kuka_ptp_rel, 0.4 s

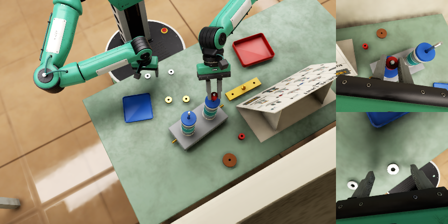R joints 73 44 -86 127 -105 91 -62, 429 -151 31, 0 0 -100, -57 -82 0, 78. L joints 96 20 -88 85 -115 64 -133, 751 -22 238, 61 -28 -74, -42 -91 0, 25. Torso joints 505. Base. Camera 1042 -342 1155, -33 15 -93, 51 86 -5

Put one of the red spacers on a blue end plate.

L: PTP_REL {A1 -1.42, A2 0.12, A3 -0.88, A4 0.55, A5 -1.74, A6 -1.14, A7 1.11}
L: GRIP(0.3)
